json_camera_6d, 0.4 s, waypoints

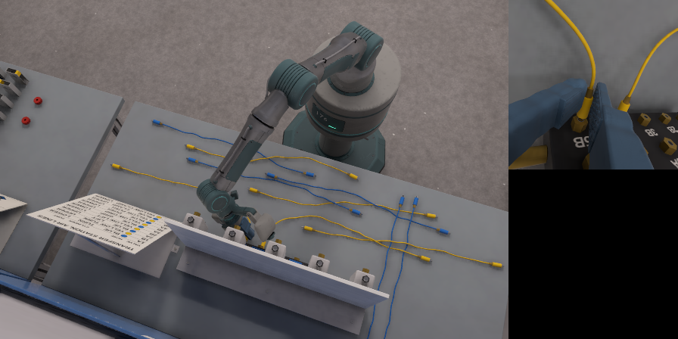R -17 207 1428, 40 54 75, 86 8 -51, 10. Base. Camera 1437, -5 -37 -93
{"arm": {"position": [-0.017, 0.207, 1.428], "rotation": [0.334, -0.840, 0.427, 0.855, 0.080, -0.512], "gripper": 0.010}, "base": [0.000, 0.000, 0.000]}

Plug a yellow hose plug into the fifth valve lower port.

{"arm": {"position": [-0.020, 0.216, 1.424], "rotation": [0.335, -0.837, 0.433, 0.856, 0.079, -0.511], "gripper": 0.000}, "base": [0.000, 0.000, 0.000]}
